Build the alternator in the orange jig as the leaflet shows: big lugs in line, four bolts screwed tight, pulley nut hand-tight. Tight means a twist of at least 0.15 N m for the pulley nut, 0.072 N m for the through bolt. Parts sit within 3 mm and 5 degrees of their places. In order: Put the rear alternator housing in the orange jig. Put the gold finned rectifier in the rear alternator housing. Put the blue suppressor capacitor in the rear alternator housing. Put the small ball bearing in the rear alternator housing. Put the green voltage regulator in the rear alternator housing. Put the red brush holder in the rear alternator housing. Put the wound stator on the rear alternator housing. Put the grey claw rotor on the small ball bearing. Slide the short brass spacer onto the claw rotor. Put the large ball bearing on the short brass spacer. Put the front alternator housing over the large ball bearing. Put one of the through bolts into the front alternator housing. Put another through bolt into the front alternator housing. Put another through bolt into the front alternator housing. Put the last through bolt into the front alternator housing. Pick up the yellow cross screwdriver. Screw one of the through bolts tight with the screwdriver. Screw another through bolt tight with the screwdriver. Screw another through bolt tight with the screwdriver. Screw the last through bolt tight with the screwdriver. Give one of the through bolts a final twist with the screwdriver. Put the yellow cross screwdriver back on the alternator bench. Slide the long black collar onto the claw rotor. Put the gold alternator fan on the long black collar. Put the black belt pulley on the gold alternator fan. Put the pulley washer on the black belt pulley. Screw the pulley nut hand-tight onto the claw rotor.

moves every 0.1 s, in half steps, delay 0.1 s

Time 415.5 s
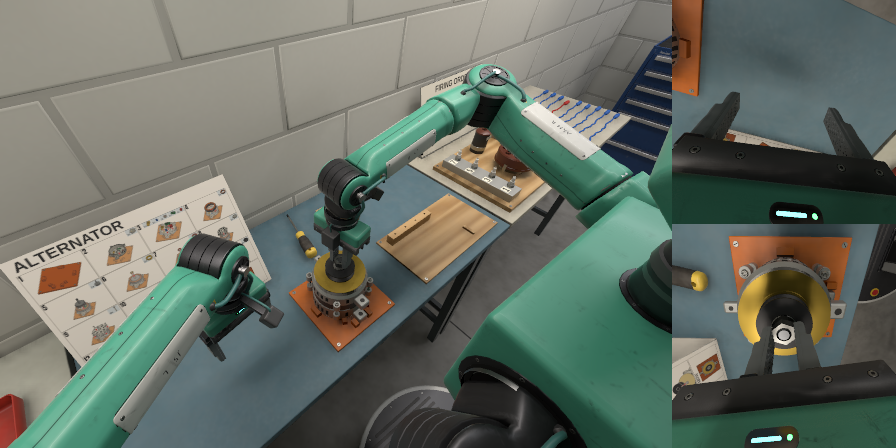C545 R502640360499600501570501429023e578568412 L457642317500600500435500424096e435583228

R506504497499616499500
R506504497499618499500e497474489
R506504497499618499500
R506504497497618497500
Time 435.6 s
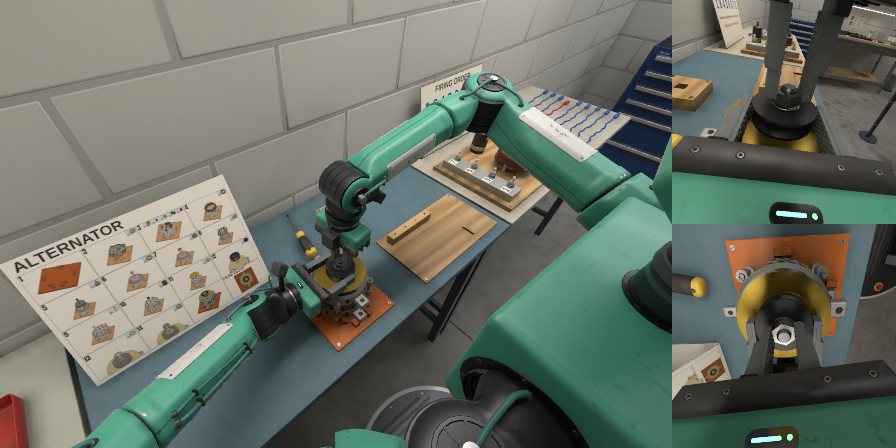C545 R502641360499600501566501425023e578572414 L503645361577506564564500423068e431604247

R504510499499612499500e496486493
R504512499497614497500e495486491
R503512497497608497500
R503512497499596499500
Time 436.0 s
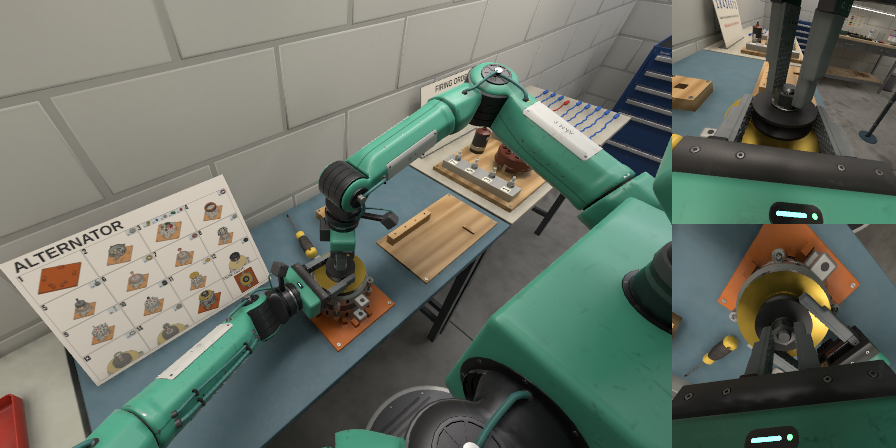C545 R502641360499600500490500400023e578567412 L503645361577506564564500423068e431604247

R503512497499588499500
R504512499499584499500
R504512499499582499500
R504512499499582499500
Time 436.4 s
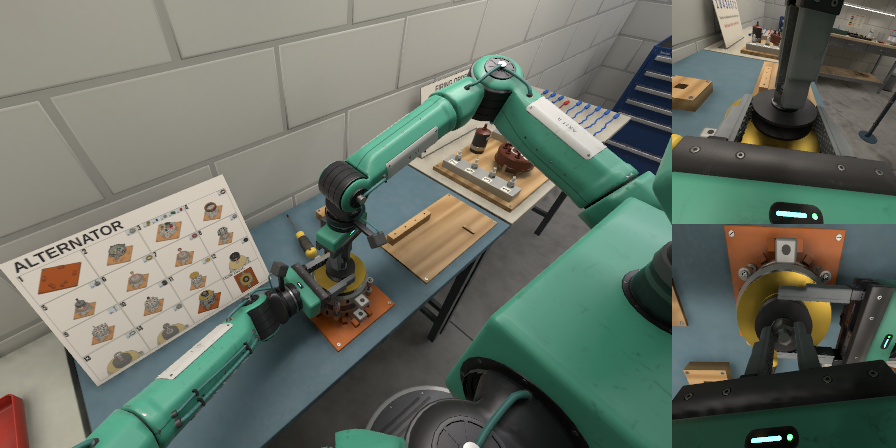C545 R502641360499600501428500431023e578563410 L503645361577506564564501423068e431604247

R504512499499584499500e490484487
R503512497499584499500e493480487
R503512497497586497500
R504510499497586497500
